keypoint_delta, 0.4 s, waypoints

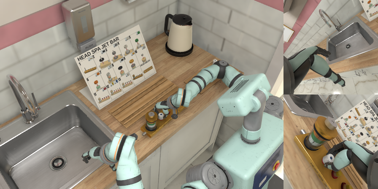R 83 1073 854, 0 100 0, -86 0 52, 17, tips 9 23 104, 20 53 105, 5 53 104. L -148 846 469, -1 100 0, 93 1 -38, 81, tips 13 10 103, 18 -89 104, 3 -90 105. Base. Camera 1118, -1 73 68, 100 1 0

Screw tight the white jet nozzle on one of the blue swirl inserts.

R498500500488499507515499495t509523492i498489496m500491496 L500500501 B500500500
